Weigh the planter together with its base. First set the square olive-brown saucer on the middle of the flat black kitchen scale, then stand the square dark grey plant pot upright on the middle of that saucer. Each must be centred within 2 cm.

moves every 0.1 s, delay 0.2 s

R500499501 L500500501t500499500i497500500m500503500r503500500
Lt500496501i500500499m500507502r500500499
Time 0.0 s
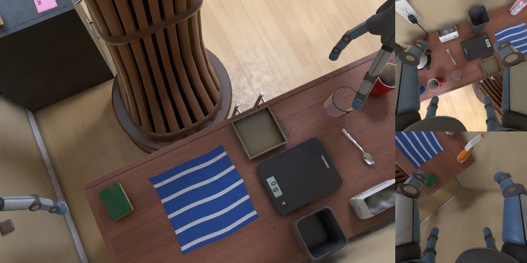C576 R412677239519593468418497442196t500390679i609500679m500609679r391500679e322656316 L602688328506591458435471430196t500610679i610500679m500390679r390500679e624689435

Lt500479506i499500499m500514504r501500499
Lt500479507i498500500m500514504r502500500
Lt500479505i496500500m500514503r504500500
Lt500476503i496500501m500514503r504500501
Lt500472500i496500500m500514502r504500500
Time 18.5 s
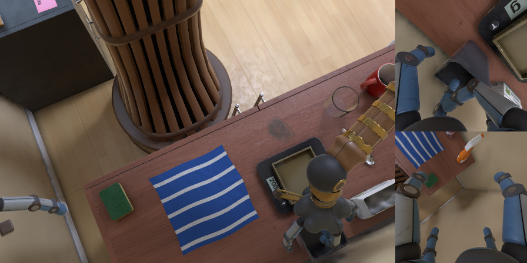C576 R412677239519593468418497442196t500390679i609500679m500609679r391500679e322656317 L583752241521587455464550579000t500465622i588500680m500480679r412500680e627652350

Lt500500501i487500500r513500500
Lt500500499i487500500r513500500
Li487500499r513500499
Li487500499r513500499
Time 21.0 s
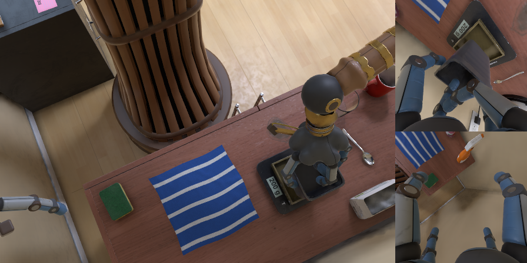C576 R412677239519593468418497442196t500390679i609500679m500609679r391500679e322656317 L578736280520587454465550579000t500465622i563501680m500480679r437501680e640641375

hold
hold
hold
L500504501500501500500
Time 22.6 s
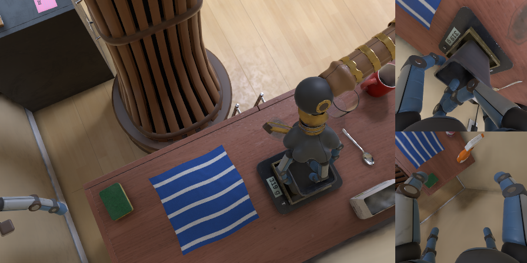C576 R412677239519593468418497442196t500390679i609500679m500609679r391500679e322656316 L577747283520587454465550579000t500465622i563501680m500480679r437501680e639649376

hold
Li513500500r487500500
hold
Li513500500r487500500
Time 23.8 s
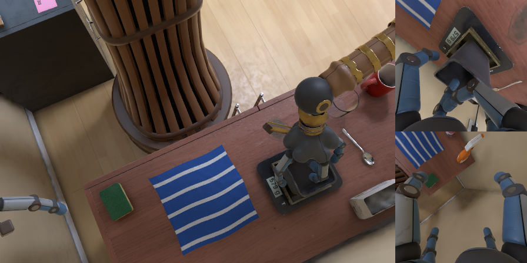C576 R412677239519593468418497442196t500390679i609500679m500609679r391500679e322656316 L577747282520587454465550579000t500465623i580500679m500480679r420500680e639649376

hold
L500486503
L500471505t500500501
L502460507e505472506
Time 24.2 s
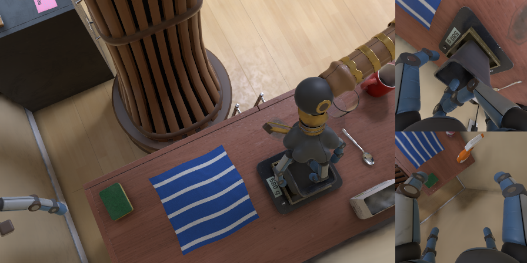C576 R412677239519593468418497442196t500390679i609500679m500609679r391500679e322656316 L577746283520587454465550579000t500465622i580500679m500480679r420500679e639649376

L505455510t500500499e506464510
L513455516t500500499e507461521
Re501499497 L521459522e508461534
L528466526e506464543
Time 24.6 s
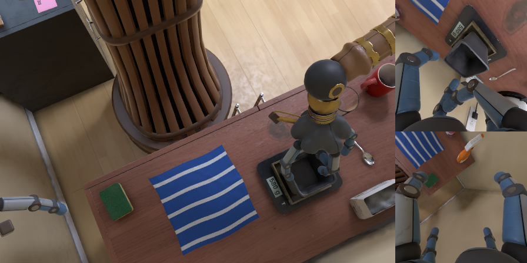C576 R412677239519593468418497442196t500390679i609500679m500609679r391500679e322656316 L579728286520587454465550579000t500465622i580500679m500480679r420500679e642637379

L531473527e504469548
L529479524t500500502e501475544
L525484521t500500501e499478538
L519487517e498482530
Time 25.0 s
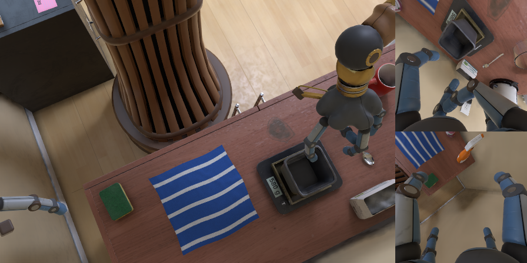C576 R412677239519593468418497442196t500390679i609500679m500609679r391500679e322656316 L591714296520587454465550579000t500465622i580500679m500480679r420500679e645622398

L515490512t500500499e498487523
L508495507e498493510
L503498503
hold
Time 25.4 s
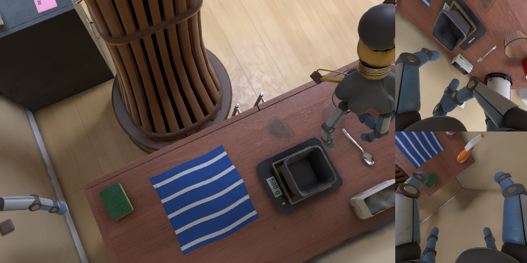C576 R412677239519593468418497442196t500390679i609500679m500609679r391500679e322656316 L599710303520587454465550579000t500465622i580500679m500480679r420500679e644614412

Lt500500501
Lt500506514i511500499m500494500r489500499
Lt500511523i507500500r493500500
Lt500512523m500488505r495500501
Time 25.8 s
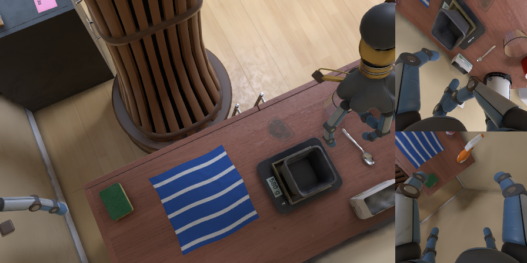C576 R412677239519593468418497442196t500390679i609500679m500609679r391500679e322656316 L599709303520587454465550579000t500465623i580500679m500480679r420500679e644613413

Lt500509509i503500501m500487505r497500501
Lt500509507m500487504r496500501
Lt500516518i503500501m500487504r495500501
Lt500517519i504500500m500486503r495500500
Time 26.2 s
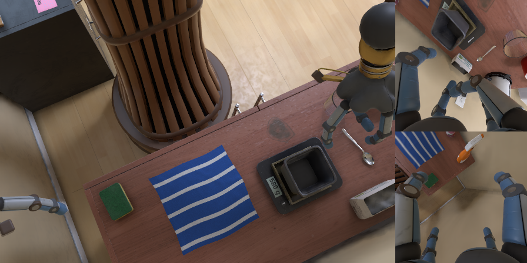C576 R412677239519593468418497442196t500390679i609500679m500609679r391500679e322656316 L599709303520587454465550579000t500479646i589500680m500467683r411500680e644613413

Lt500519518i504500500m500486503r495500500
Lt500522516i504500500m500486502r495500500
Lt500523515i504500501m500486502r495500500
Lt500524513i504500500m500486501r495500500
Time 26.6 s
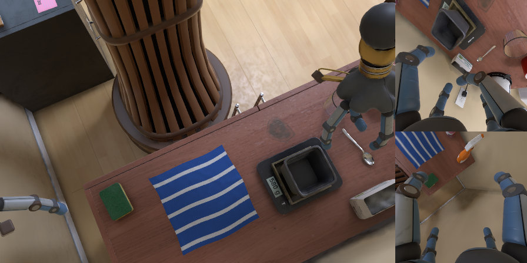C576 R412677239519593468418497442196t500390679i609500679m500609679r391500679e322656316 L599709303520587454465550579031t500501669i593500680m500450687r405500681e644613413

Lt500526510i504500500m500486500r495500499
Lt500525508i505500500m500486500r495500500
Lt500523504m500486499r495500499
Lt500522502i505500499m500486498r496500499
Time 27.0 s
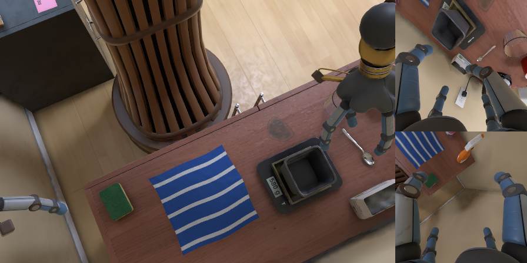C576 R412677239519593468418497442196t500390679i609500679m500609679r391500679e322656316 L599709303520587454465550579082t500534687i598500680m500433688r398500680e644613413

Lt500522501i505500499m500486498r495500499
Lt500522500i505500499m500486498
Lt500522499i504500500m500486498
Lt500522497i504500499m500489497
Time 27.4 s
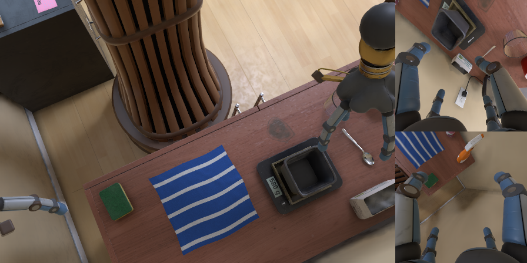C576 R412677239519593468418497442196t500390679i609500679m500609679r391500679e322656316 L599709303520587454465550579129t500563690i605500680m500415687r392500679e644613413

Lt500520496m500491497
Lt500517496m500492497
Lt500516495m500491497
Lt500514494m500491496
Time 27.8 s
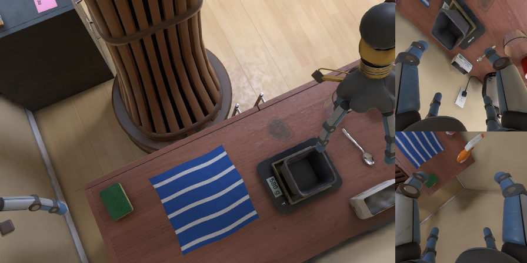C576 R412677239519593468418497442196t500390679i609500679m500609679r391500679e322656316 L599709303520587454465550579170t500591687i609500679m500402683r390500679e644613413

Lt500512494m500492497
hold
Lt500503498m500498499
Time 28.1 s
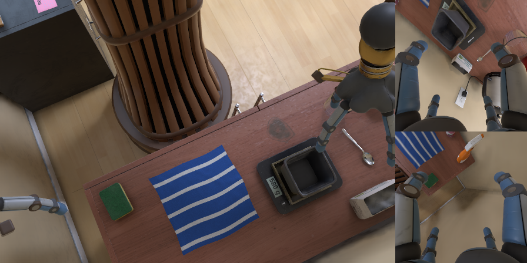C576 R412677239519593468418497442196t500390679i609500679m500609679r391500679e322656316 L599709303520587454465550579192t500605681i610500679m500394680r390500679e644613413

done
